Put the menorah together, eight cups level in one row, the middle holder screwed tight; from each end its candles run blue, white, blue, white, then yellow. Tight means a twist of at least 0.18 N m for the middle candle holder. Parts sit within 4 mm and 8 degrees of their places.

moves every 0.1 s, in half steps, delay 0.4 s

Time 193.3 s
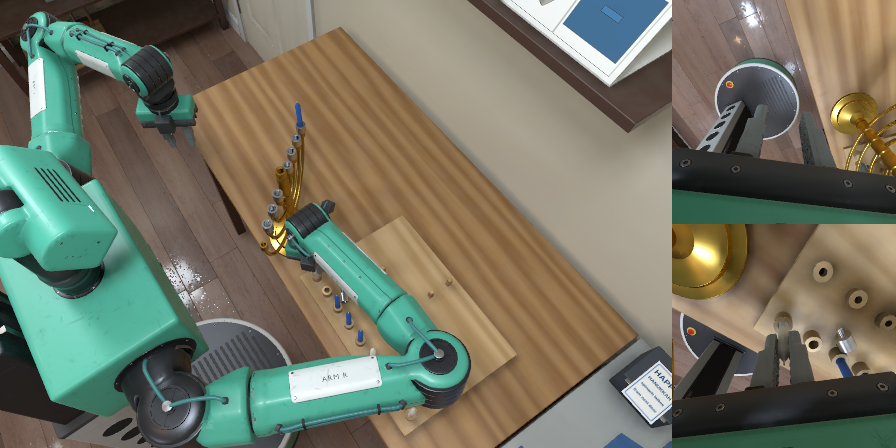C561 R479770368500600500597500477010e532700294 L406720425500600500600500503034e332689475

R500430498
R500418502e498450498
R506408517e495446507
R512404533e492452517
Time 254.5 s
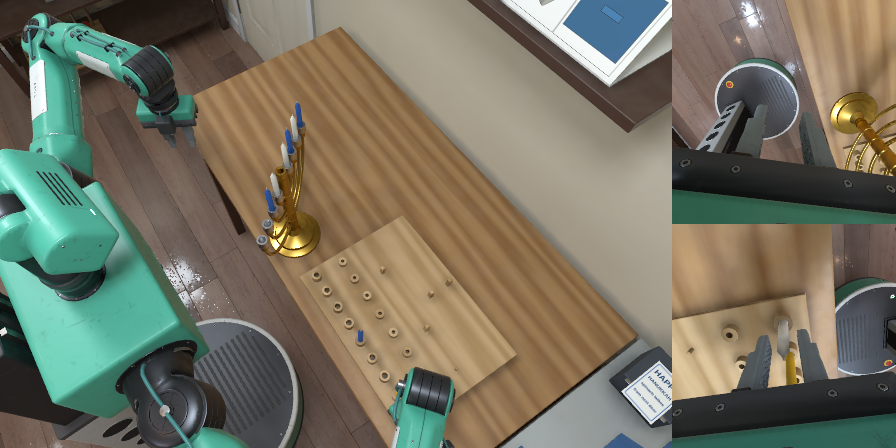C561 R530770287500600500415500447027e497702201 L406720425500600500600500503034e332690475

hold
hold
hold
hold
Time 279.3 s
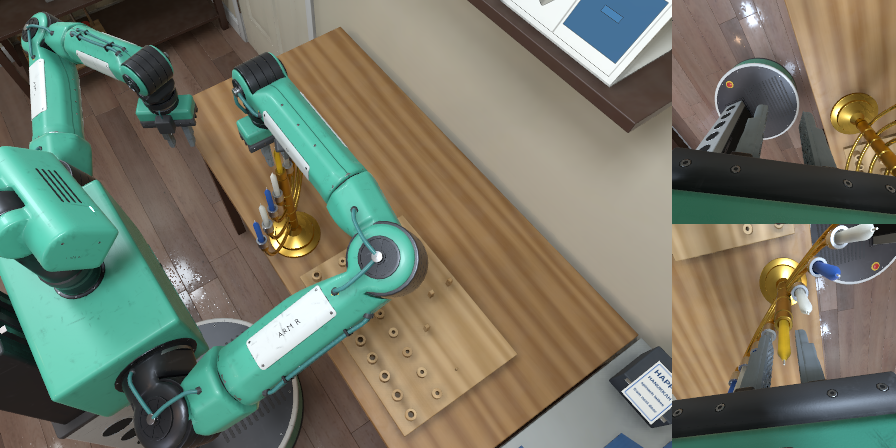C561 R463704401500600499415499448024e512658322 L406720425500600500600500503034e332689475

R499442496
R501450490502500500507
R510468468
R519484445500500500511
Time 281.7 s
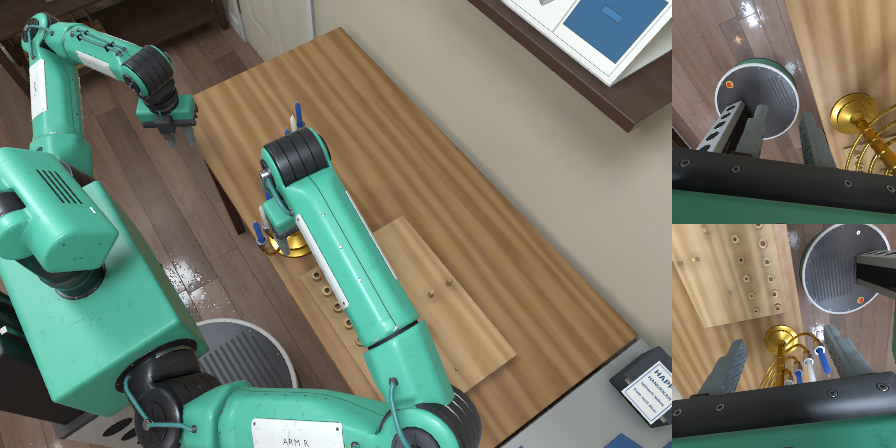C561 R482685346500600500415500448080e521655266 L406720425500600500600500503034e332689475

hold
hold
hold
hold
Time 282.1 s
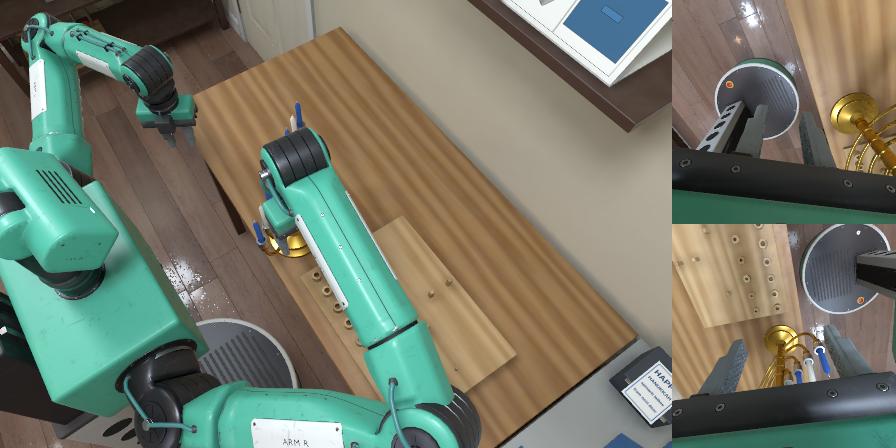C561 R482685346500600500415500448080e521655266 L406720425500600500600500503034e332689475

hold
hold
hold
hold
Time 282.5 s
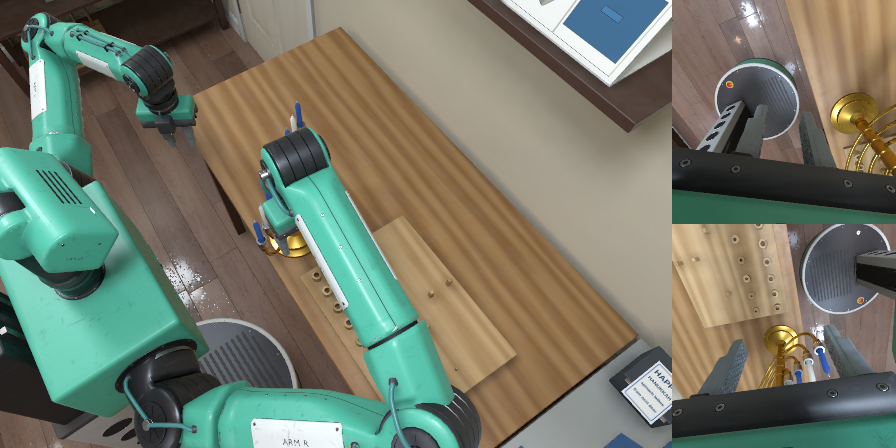C561 R482685346500600500415500448080e521655266 L406720425500600500600500503034e332689475

hold
hold
hold
hold
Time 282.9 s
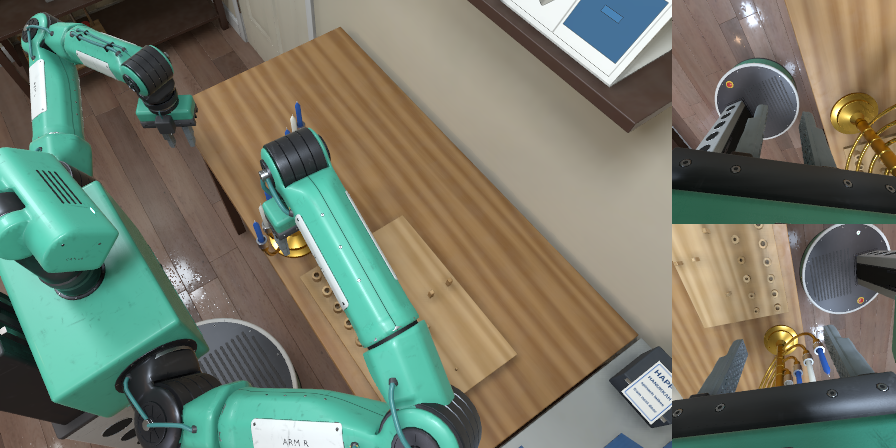C561 R482685346500600500415500448080e521655266 L406720425500600500600500503034e332689475

done
